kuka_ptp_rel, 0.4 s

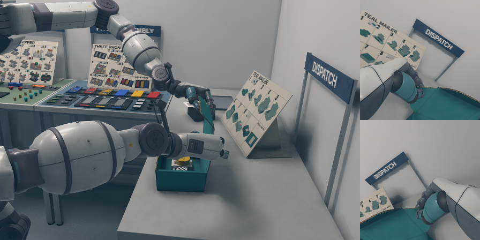R joints 72 51 -65 96 44 -21 100, 851 -148 1036, 29 84 -45, 95 -32 0, 0, tips 22 46 152, 29 63 154, 6 65 154. L joints 116 50 -128 98 149 18 23, 844 166 1035, 32 -83 -45, -93 -36 0, 0, tips 21 -48 153, 29 -65 154, 5 -67 155. Torso joints 515. Base. Camera 762 -1023 1447, -1 93 -36, 100 3 4

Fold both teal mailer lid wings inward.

R: PTP_REL {A1 -7.96, A2 -2.25, A3 9.66, A4 4.60, A5 -14.20, A6 -8.95, A7 10.09}
R: GRIP(0.2)
L: PTP_REL {A1 0.16, A2 -0.44, A3 -1.74, A4 3.88, A5 4.77, A6 10.15, A7 -0.81}
